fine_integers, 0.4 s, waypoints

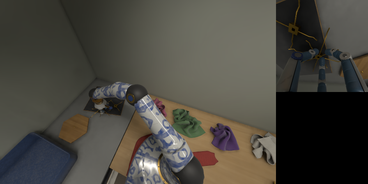R 262 584 890, 5 13 -99, -85 53 2, 20, tips 0 -19 147, 15 9 146, -15 9 146. Base. Head 20 52. Camera 11 177 1609, 58 21 -79, 34 -94 0
26164,58390,88952,-14617,26551,1317,2004,0,-1898,14665,1520,894,14614,-1508,878,14641,0,0,0,3480,9083

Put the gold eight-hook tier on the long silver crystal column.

28201,62589,89796,-10044,29181,907,3654,0,-2895,14674,2417,1429,14671,-2487,1444,14685,35,4,-1,3475,9083
